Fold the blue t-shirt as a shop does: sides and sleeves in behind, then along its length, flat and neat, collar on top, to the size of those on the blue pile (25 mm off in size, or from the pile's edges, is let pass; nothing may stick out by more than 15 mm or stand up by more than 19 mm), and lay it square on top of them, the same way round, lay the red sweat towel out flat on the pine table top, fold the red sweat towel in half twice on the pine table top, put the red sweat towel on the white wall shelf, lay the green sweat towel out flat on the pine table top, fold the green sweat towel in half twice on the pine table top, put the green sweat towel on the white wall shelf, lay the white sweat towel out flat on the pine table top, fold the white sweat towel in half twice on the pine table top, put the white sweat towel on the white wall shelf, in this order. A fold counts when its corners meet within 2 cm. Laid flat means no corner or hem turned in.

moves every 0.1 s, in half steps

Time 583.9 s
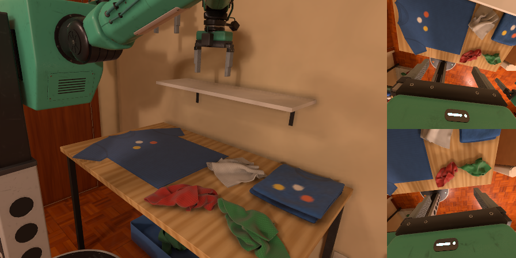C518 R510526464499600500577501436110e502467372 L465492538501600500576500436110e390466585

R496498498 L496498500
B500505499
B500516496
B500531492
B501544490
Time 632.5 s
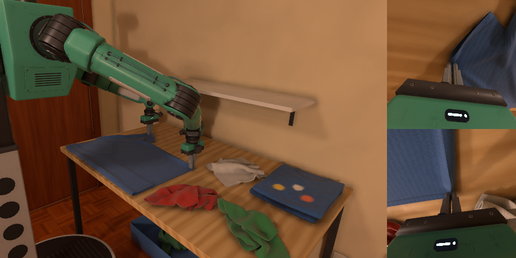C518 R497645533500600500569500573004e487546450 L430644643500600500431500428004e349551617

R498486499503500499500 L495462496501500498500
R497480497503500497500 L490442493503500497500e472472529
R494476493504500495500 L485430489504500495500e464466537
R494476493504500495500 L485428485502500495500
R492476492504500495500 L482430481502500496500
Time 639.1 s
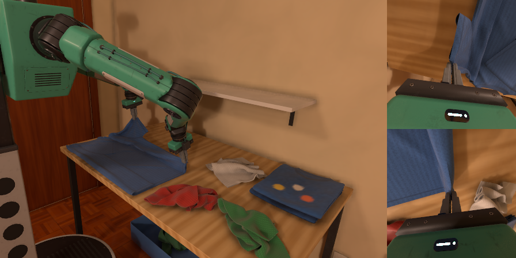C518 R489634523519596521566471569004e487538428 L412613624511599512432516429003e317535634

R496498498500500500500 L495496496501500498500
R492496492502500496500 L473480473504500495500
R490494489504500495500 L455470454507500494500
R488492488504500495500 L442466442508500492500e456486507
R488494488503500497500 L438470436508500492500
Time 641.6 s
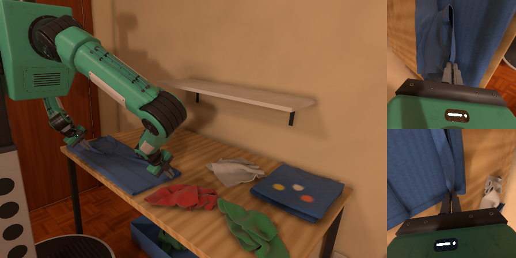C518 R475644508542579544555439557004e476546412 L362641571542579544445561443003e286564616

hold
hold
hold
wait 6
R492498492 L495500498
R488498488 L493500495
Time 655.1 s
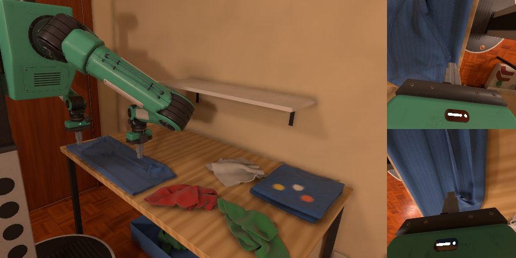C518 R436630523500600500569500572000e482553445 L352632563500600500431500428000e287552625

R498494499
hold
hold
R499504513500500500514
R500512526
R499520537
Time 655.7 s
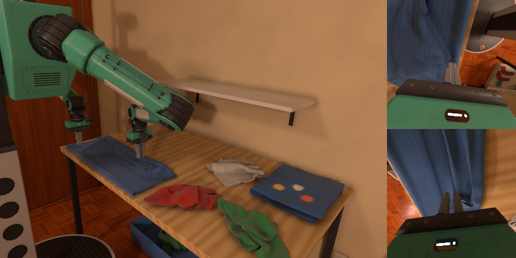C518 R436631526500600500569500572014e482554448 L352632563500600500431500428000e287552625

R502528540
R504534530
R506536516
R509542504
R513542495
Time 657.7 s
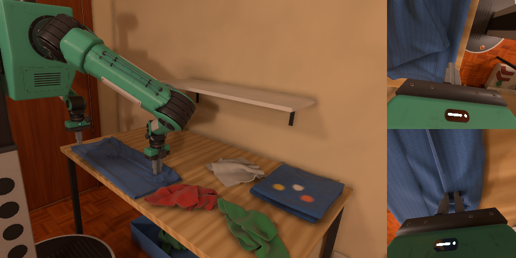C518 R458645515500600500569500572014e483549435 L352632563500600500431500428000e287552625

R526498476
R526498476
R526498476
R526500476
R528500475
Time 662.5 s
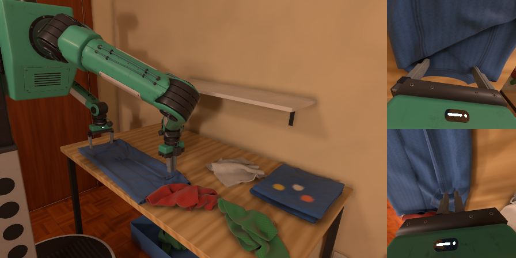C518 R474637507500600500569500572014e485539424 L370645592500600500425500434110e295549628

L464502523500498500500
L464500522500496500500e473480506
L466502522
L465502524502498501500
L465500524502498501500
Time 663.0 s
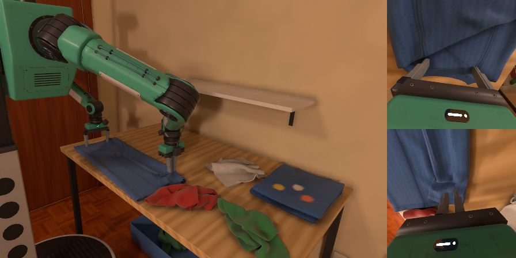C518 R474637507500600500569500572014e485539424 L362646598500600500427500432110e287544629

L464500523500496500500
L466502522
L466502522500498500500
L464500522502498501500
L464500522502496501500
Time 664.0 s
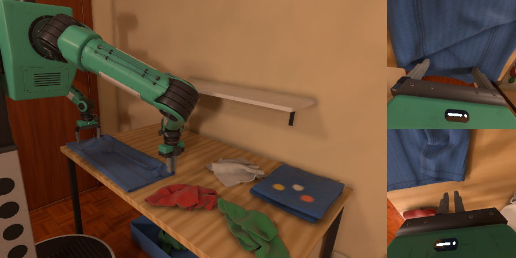C518 R474637507500600500569500572014e485539424 L345646610500600500430500429110e271536628

L479500513
L488500508500498500500
hold
hold
hold
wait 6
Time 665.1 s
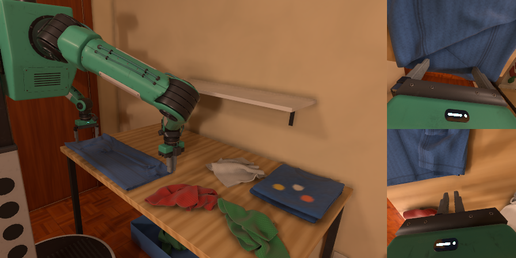C518 R474637507500600500569500572014e485539424 L342646612500600500431500428110e269535627

R487498505500504500494e502502510 L498502499
R472498510500508500500e503506514
R459498515500514500497e499514517
R449500517500518500500e496520518 L497504501
R449500517500520500500
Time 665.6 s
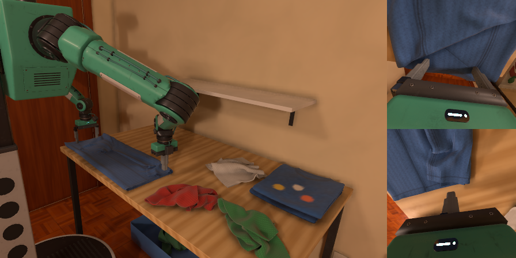C518 R465637510500600500577500564000e485542427 L342646612500600500431500428110e270535627

R450500515500520500500
R452502516500520500500
R451508513500522500500
R458516510500522500500
R469520506500518500500
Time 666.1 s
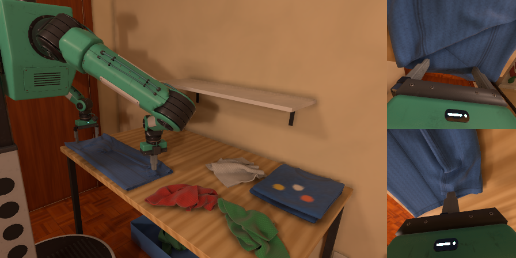C518 R453640514500600499588500547000e483549432 L342646612500600500431500428110e270535627

R484522502500510500500
R496520500
R498520499
R498518499
R501514498
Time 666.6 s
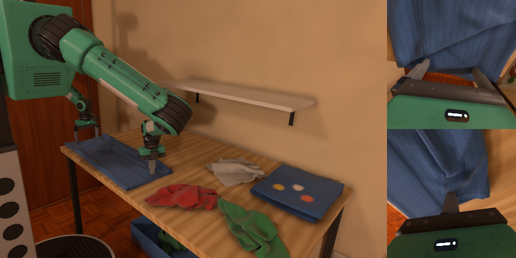C518 R452646514500600499589501545000e481552434 L342646612500600500431500428110e270535627

R501510498
R498504499
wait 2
R503502499500498500500
R504502500500494500500
R509502500500490500500
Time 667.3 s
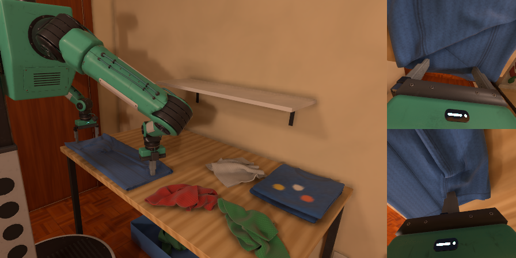C518 R452646514500600500588500547000e481553434 L342646612500600500431500428110e270535627

R513502499500488500500
R518502499500486500500
R518502499501484498500
R516502498501484498500
R516502498500486500500
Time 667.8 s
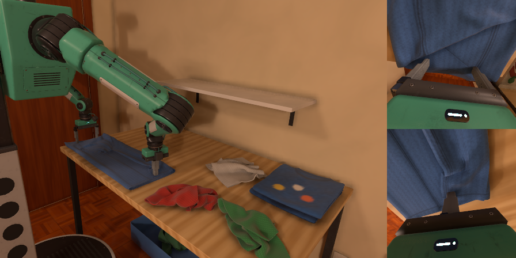C518 R456646514500600500582500558000e482551434 L342646612500600500431500428110e270535627

R516502498500486500500
R516502498500484500500
R516502498500484500500
R516502498498486499500
R514502497498490499500
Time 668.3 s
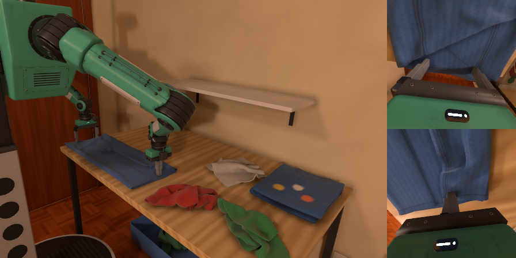C518 R460646514499600500573500568000e483549434 L342646612500600500431500428110e270535627

R512502498501492498500
hold
hold
hold
R503482499 L498484499
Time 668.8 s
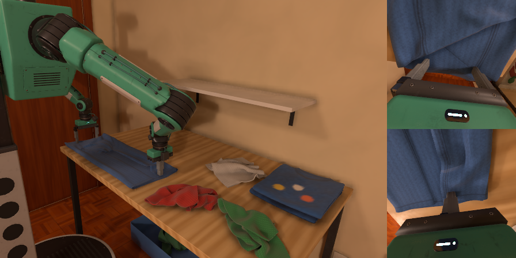C518 R461646514500600500571500571000e483549434 L342645612500600500431500428110e270535627

R501462498e512478497 L498466499
R501452498 L500454500
R499456497 L498454499
R496472498 L499470497
hold
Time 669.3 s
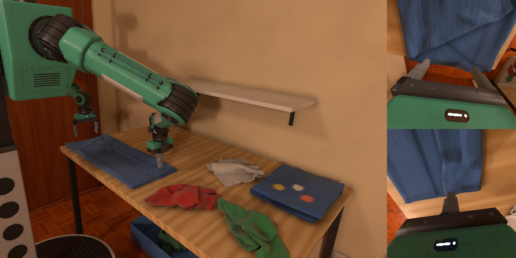C518 R461637514500600500571500571000e485544432 L342636612500600500431500428110e266530627

L500500500
hold
R499498497500500500540 L503498497
R493496495500506500540 L518496488500494500500e521506507
R487496494500514500540 L537492479500486500500e536512512
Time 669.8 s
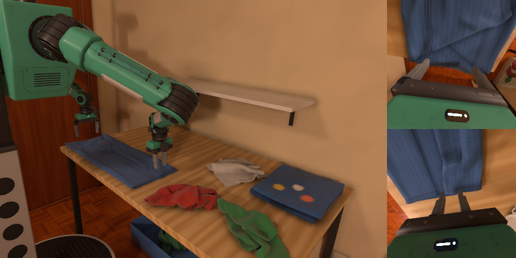C518 R460636514500600500573500568043e485543432 L345636611500600500433500425110e267531628

R480494491500522500540 L560488467502478501500
R474494489500528500540 L579486460502474501500
R473494488500530500539 L585486454500470500500
R473494488500530500500 L586486452500470500500
R472492490502532501500 L584488454500470500500
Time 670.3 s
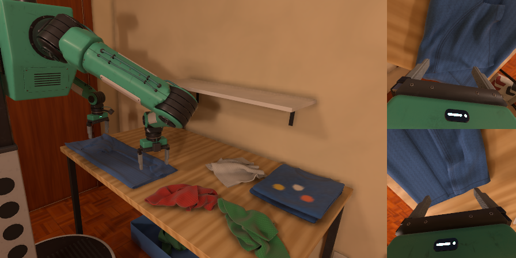C518 R453635512500600500588500547110e484546430 L367632599499600500455500411110e285540630

R473494488500532500500 L584488454500470500500
R474496489500530500500 L582490453501472498500e583534495
R474496491500530500500 L581492450501472498500
R475496491500530500500 L577492453500470500500
R474498491500530500500 L578494451500470500500
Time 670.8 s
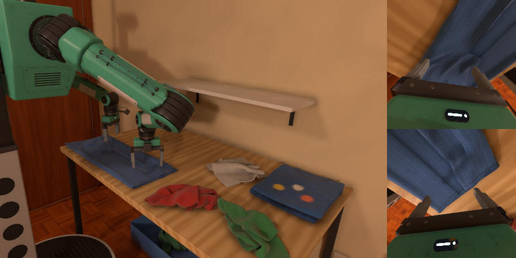C518 R447634509500600500598500519110e482548428 L389630587500600500482499402110e307551628

R474498491500532500500 L577496448502470501500
R474498491500532500500 L575496448503470499500
R476498490500530500500 L577496448501470498500e582528468
R476498490500528500500 L575498448500472500500e581526465
R475498491503530499500 L578500442500470500500e583528455
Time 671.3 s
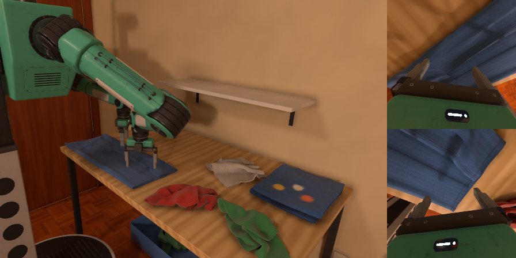C518 R441634507500600500599500490110e479552426 L410630572499600500510500401110e329560619

R474500491501530498500 L581502439501470498500e581528448
R474502491500528500500 L584502436501470498500e584526443
R473502492500528500500 L583504434501468498500e584524438
R475502493500528500500 L582504437501468498500e579518434
R475502491500528500500 L581504439501470498500
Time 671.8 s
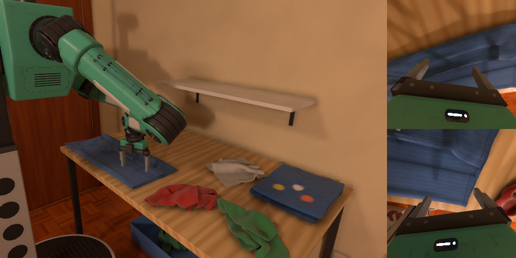C518 R434634504500600500593500463110e476556425 L433631555499600500539500408110e351566603

R475502491500528500500 L576506441501470498500
R477504492500530500500 L571508442501470498500
R478506495500530500500 L564508447501470498500
R480506496501528498500 L555508454501470498500
R484506497501528498500 L545510461501468498500e541498446
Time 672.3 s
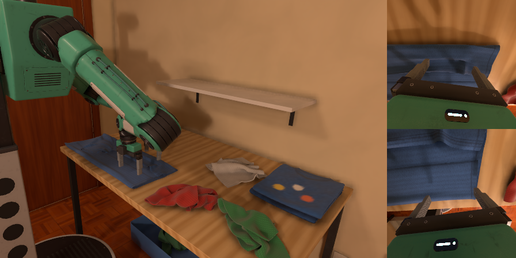C518 R429636503500600500579500439110e472560423 L452634540499600500564501423110e368569583

R488508497500526500500 L536512468499470497500
R490514498500516500500 L528516475499482497500
R491520500e497506503 L520520480
R494522499e498504505 L512522488
R498524499500500500500e497504503 L504522495
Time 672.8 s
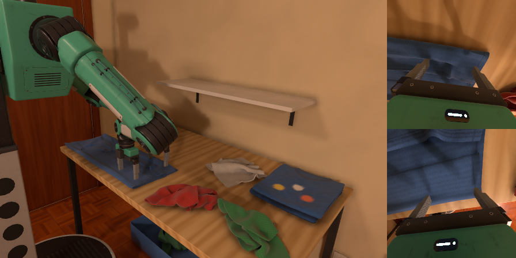C518 R427641502500600500572500431110e470563423 L458640535500600500573500431110e374569573

R497522501 L499522497
R497520501 L498520499
R496518498 L498516499
R496516498 L498514499
R498512499 L496512500
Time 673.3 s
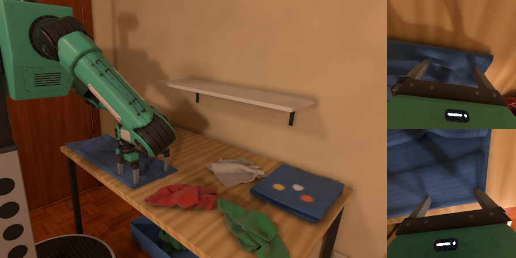C518 R427646503500600500572500431110e469565423 L458645535500600499572500431110e374570570

R500508500 L497508501
R500508500
L497504501
L497504501500500500500
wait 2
L498502504
L502502505
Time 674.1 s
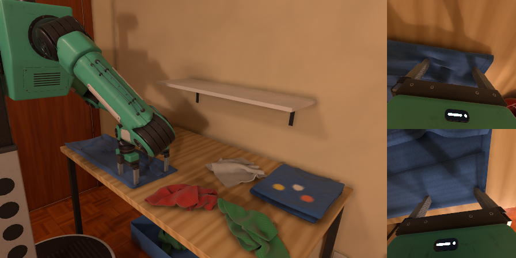C518 R427646503499600500572501431110e469565423 L458645535500600500572500431110e374570570

R498508499 L506502511
L509500515
L511502516
L511502514
L510500513
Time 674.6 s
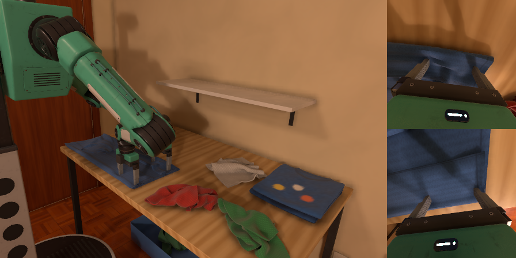C518 R427646503499600500572501431110e469565423 L461645537500600500572500431110e376568569

L511502516
L512502518
L510500517
L509502515
L507502509
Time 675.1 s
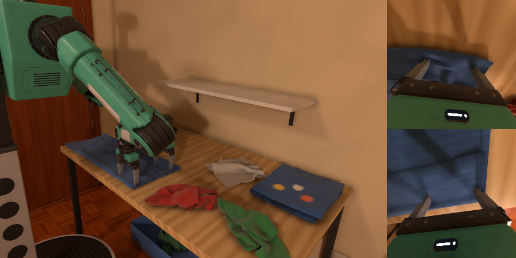C518 R427646503499600500572501431110e469565423 L464645541500600499572500431110e378566568

L504500506
hold
hold
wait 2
R498500499 L498494504
R498490499 L498486504
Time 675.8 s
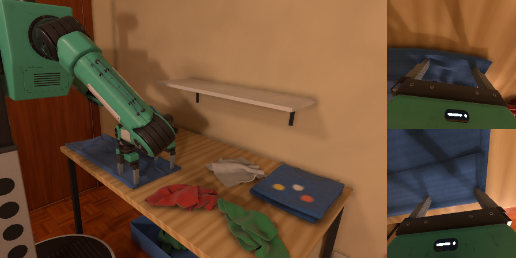C518 R427646503499600500572501431110e469565423 L465645541500600500572500431110e378566568

R497478501 L498476504
R495470502 L495470502
R489470506 L487470505
R481474514 L479476513e488498532
R462478532 L460480526e472504549
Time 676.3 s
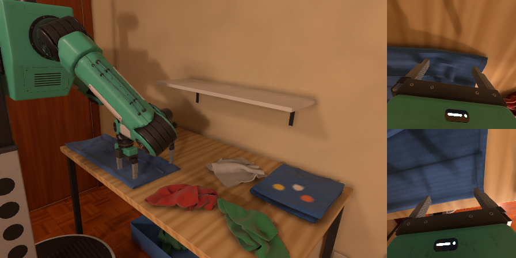C518 R425640504500600500572500431110e469565425 L463638543500600500572500431110e376566574

R446480548 L441482544e452512564
R430482561 L424484554e436516572
R423486567 L415488559e429514574
R423490567 L415492559e427510568
R426494564 L420494554e428506560
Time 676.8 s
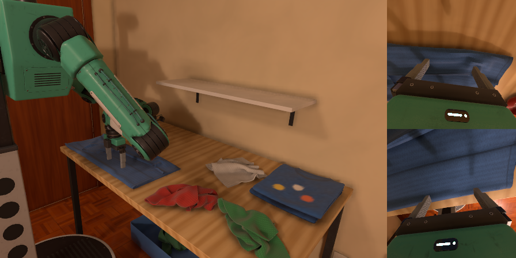C518 R408635520500600500572500431110e461578444 L443635558501600500572499431110e358569594

R427500562 L420500554
R424504565e452536584 L416504557
R423508567e447530586 L415506559
R425510568e442526582 L415508559
R432512560e445522570 L424512554
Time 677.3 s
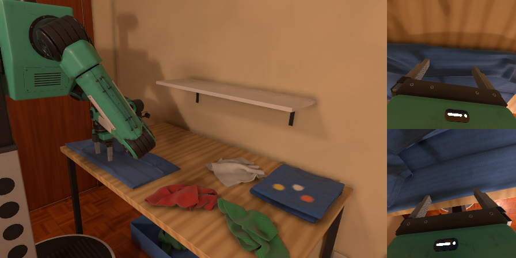C518 R388637538500600499572499431110e447588467 L422636574501600500572500431110e336570608

R443514550e454516556 L438514543
R465514530 L461512524
R483514514 L482514512
R494518504 L495516502
R498520499 L498518499
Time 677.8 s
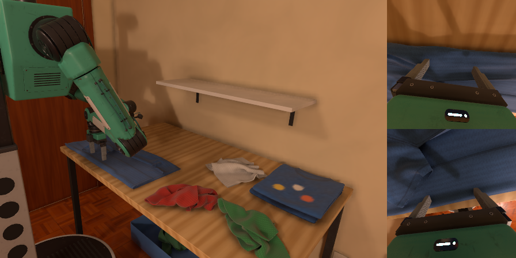C518 R379641546500600499572500431110e439590475 L412640581500600500572500431110e326570612

R499522497 L498520499
R499522497 L498520499
R498518499 L498516499
R498514499 L498512499
L498508499
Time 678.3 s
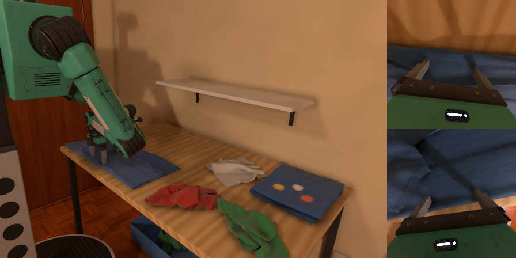C518 R379646547500600500572501431110e438591474 L412645581500600500572500431110e326571610

hold
hold
L502502501
L505502504
L509502510
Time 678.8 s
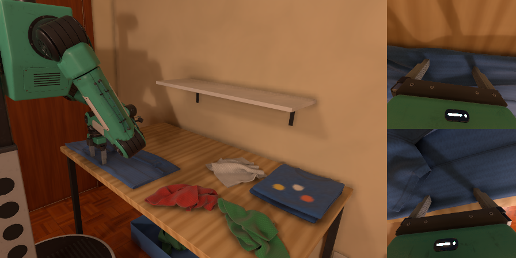C518 R379646547500600500572501431110e438591474 L413645581500600500572500431110e326571610

L511502514
L511502516
L511502516
L510502513
L509502510
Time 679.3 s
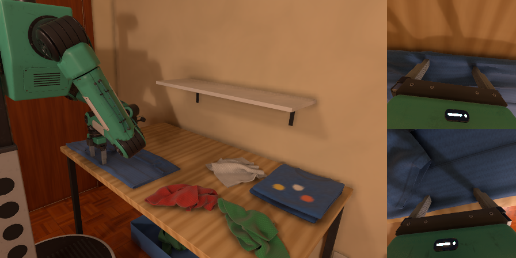C518 R379646547500600500572501431110e438591474 L415645584500600500572500431110e328570610

hold
hold
hold
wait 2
Re506496507
Re525482524
